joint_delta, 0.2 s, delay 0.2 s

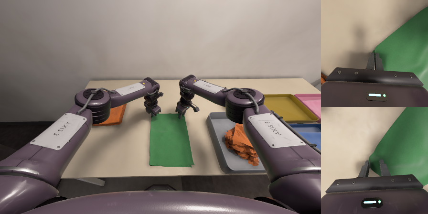R joints 78 10 -109 40 -69 10 78, 604 -147 19, -4 3 -100, -71 70 4, 30. L joints 78 1 -108 41 -64 1 88, 613 52 20, 10 0 -99, -70 -71 -7, 2. Torso joints 770. Base. Head 0 50. Camera 135 0 682, 64 0 -77, 0 -100 0

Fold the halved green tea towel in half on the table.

R500499499495502500497505 L500500500500500500500499 B500500500
